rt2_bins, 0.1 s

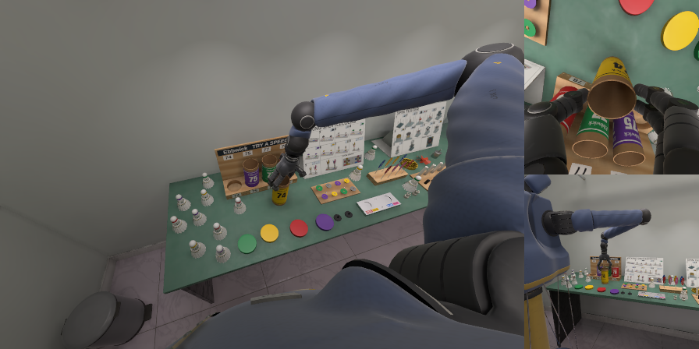R 612 -281 169, 16 7 -98, -38 93 0, 73, tips 0 -49 177, 15 46 178, -15 48 178. Base. Camera 131 -31 816, 63 -20 -75, -30 -95 0

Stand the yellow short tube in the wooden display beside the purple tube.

0 128 128 128 128 128 128 159 128 128 128 128 126 128 128 127 128 128 128 128
